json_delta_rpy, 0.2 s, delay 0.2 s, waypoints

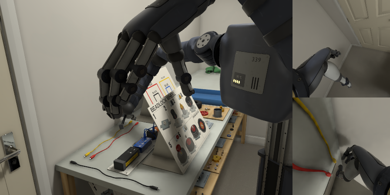R 203 -771 29, -69 -37 -62, 47 -88 0, 9, tips 17 30 106, 18 64 107, 6 43 74, -10 40 65, -21 39 59. L 575 236 503, 0 0 -100, -100 0 0, 96, tips 15 12 123, 21 -106 124, 4 -106 125, -13 -107 122, -28 -104 102. Camera 718 513 600, -42 -86 -31, -89 45 -4

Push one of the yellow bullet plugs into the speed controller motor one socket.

{"right": {"position": {"x": 0.3, "y": -4.8, "z": -18.7}, "rotation": {"roll": 0.8, "pitch": -0.2, "yaw": 0.1}, "grip": 0.04, "thumb": {"thumb_x": 1.3, "thumb_y": 6.3, "thumb_z": -1.8}, "index": {"index_x": 1.3, "index_y": -7.0, "index_z": -1.7}, "middle": {"middle_x": 0.0, "middle_y": 0.1, "middle_z": -1.6}, "ring": {"ring_x": -0.1, "ring_y": 0.1, "ring_z": -1.0}, "little": {"little_x": 0.0, "little_y": 0.0, "little_z": -1.7}}, "left": {"position": {"x": 0.5, "y": -0.4, "z": -0.2}}}
